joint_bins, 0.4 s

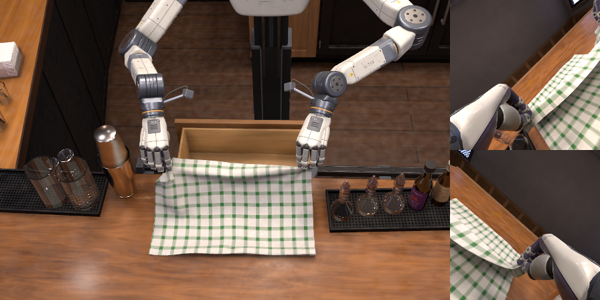R joints 51 36 -32 84 39 -59 15, 735 -274 1202, 32 5 -94, 93 15 33, 0, tips 12 50 122, 23 50 126, 3 52 126, -13 47 122, -28 49 109. L joints 82 35 -86 87 45 -45 49, 721 101 1206, 31 -10 -95, -89 31 -32, 0, tips 15 -42 124, 21 -49 125, 4 -51 126, -13 -46 121, -27 -49 109. Torso joints 900. Base. Camera 1639 40 2453, -61 -10 -79, -7 100 -7

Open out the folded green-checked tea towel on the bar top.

122 132 128 137 127 123 132 0 128 128 128 128 128 128 128 128 128 128 128 128 128 128 128 125 130 127 134 126 125 129 1 128 128 128 128 128 128 128 128 128 128 128 128 128 128 128 128 128 128 128
